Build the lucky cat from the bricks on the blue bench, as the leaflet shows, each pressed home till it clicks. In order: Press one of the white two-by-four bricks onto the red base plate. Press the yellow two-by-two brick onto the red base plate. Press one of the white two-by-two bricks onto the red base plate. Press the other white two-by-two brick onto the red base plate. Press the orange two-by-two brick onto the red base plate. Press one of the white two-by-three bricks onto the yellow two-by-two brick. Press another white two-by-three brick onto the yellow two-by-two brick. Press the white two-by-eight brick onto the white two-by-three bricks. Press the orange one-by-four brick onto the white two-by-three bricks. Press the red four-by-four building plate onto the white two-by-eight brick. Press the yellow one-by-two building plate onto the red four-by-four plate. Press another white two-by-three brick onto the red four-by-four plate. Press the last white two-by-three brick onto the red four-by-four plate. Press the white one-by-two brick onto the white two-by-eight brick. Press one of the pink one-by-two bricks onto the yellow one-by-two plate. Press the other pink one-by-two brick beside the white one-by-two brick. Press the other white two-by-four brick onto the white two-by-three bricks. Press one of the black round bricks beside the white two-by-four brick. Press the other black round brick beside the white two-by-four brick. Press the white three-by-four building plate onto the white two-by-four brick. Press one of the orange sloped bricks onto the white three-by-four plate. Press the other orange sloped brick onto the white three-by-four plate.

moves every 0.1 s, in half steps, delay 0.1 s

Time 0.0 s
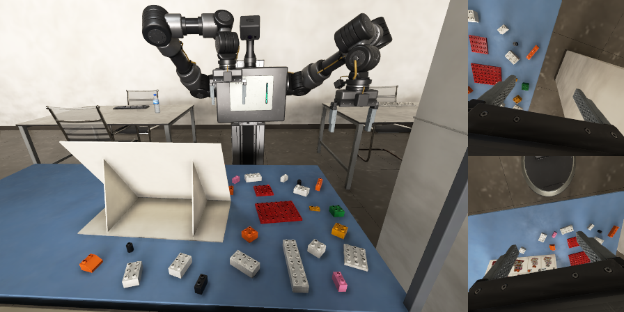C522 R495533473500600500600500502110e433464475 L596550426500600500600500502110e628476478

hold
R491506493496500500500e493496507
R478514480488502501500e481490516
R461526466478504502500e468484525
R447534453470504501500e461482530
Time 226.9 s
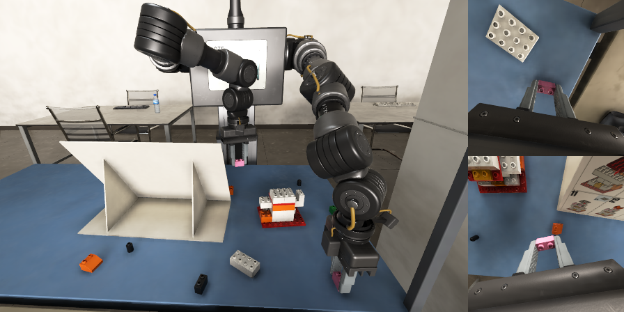C522 R504576423500600499404500472031e461481389 L555603332500600500501500400030e559511392

L501422512
L499410514
L500414518
L497432532502498500500
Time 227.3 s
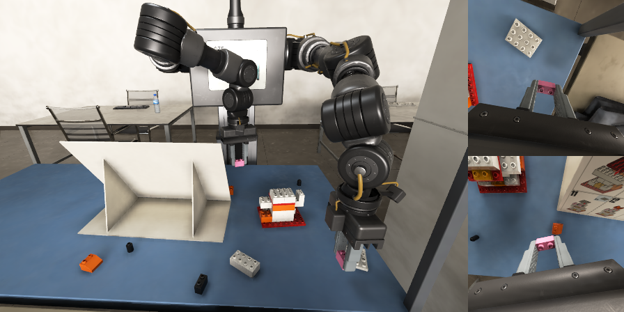C522 R504576423500600499404500472031e461481389 L555588333500600499501499400030e571497389

L493454549
L493478567e571464509
L494492581500498502500e572470513
L493500591e564480516
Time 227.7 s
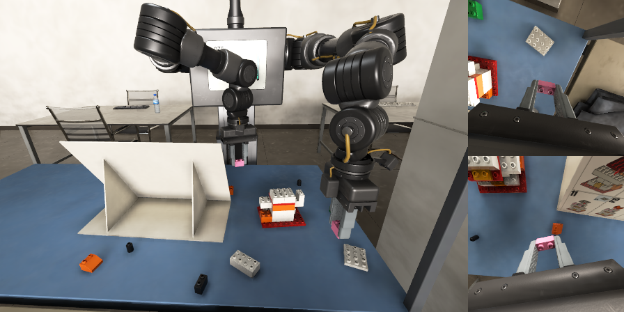C522 R504576423500600499404500472031e461481389 L554577345501600499502499400030e590485391

L491500591502498502500e550478513
Re500502500 L487504592502498500500e533474509
L485504588502496500500e531496511
L487502590e531510513
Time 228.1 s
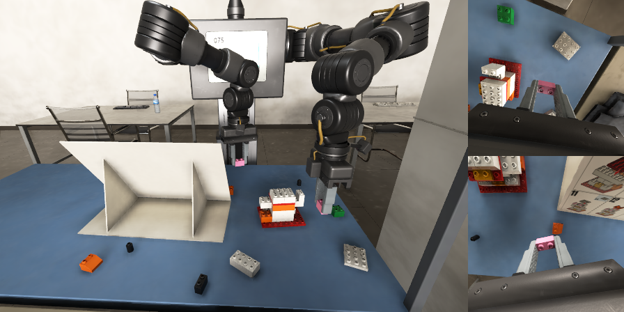C522 R504576423500600499404500473031e462481389 L552577361500600499504499400030e597481393

L491498589e529506511
L493498593502498500500e521500508
L493498587e515502505
L492508565e504508500
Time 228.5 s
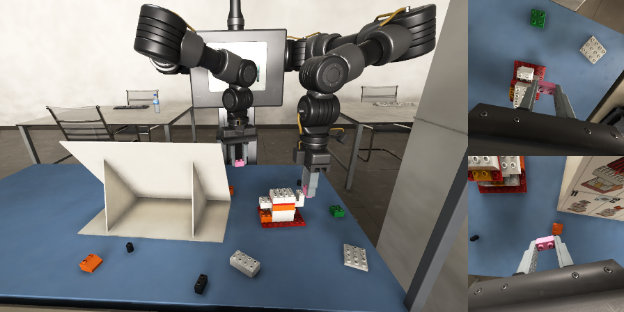C522 R504576423500600499404500472031e461481389 L549577383500600499506499400030e603483396

L496518541
L498516516
L501508506
hold
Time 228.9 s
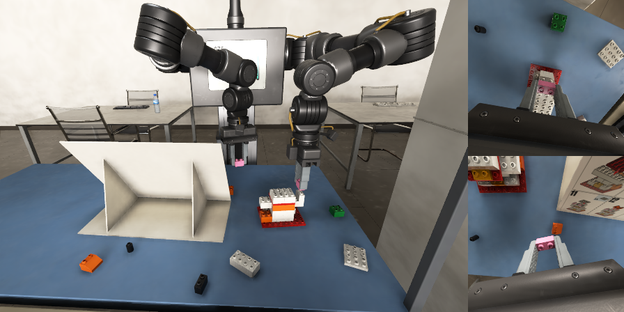C522 R504576423500600499404500472031e461481389 L548580390500600500506500400030e603485395

hold
hold
L500504498500498500500
L502508498
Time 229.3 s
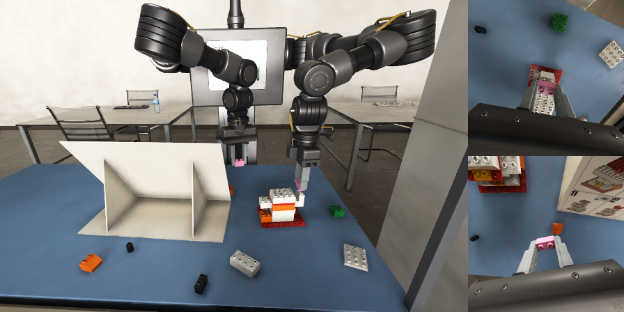C522 R504576423500600499404500472031e461481389 L548580390500600500506500400030e603485395

L502510500
L502508500
hold
hold
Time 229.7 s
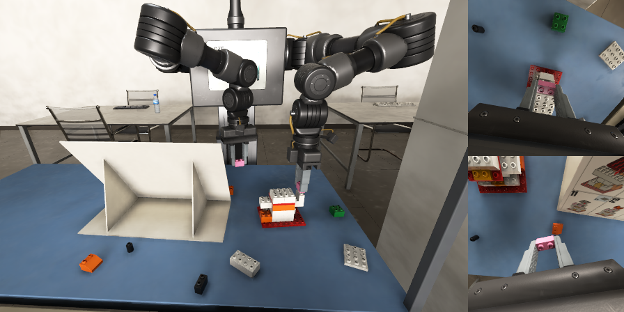C522 R504576423500600499404500472031e461481389 L549582390500600500507500400030e603487395

hold
L500500500
L500502500
L500504500
L500504500
L500504500
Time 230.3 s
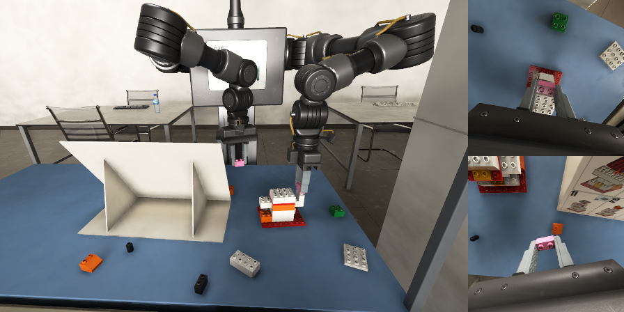C522 R504576423500600499404500472031e461481389 L549582390500600500507500400030e603487395

L500504500
L500504500
hold
hold
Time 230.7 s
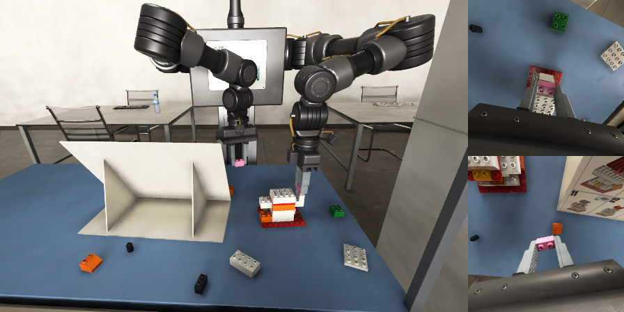C522 R504576423500600499404500472031e461481389 L549583390500600500507500400030e603488395

L500504500
L500506500
L500508500
L500508500
L500508500
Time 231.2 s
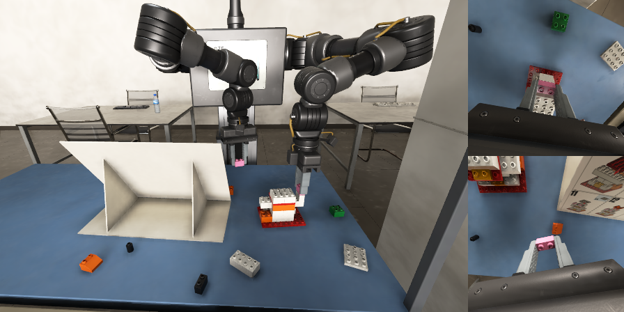C522 R504576423500600499404500472031e461481389 L549583390500600500507500400030e603488395

hold
L500508500
hold
hold
L500500498
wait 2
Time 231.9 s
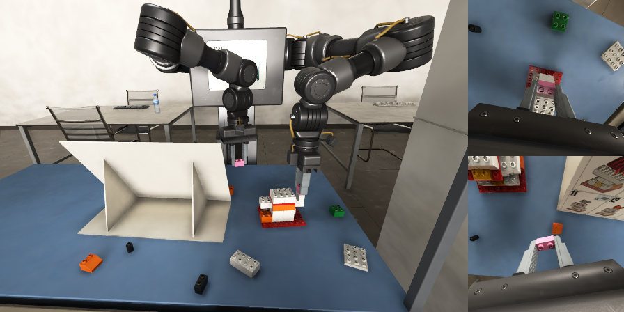C522 R504576423500600499404500472031e461482389 L549583390500600500507500400030e603488395

hold
L500500502500500500516
hold
hold
hold
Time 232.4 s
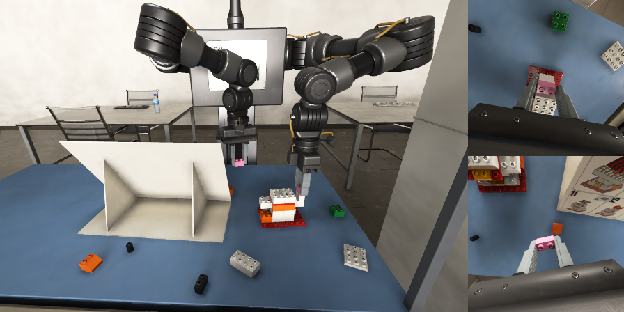C522 R504576423500600499404500472031e461481389 L549584390500600500507500400045e603488395

L500500500
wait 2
L498484500
L502468504500502500500
L527466509498508500500
